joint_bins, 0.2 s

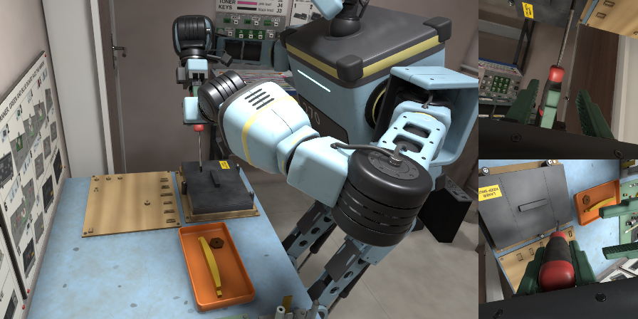R joints 106 40 -67 116 -81 78 -103, 432 -59 1064, 2 53 -85, 1 85 53, 29. L joints 113 46 -83 117 -65 45 151, 434 19 1078, -1 -82 -57, 100 -2 0, 50. Torso joints 433. Base. Camera 599 758 1399, -30 -82 -48, -95 29 9

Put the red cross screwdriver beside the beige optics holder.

128 128 128 128 128 128 128 0 127 128 128 127 129 128 127 115 128 128 128 128
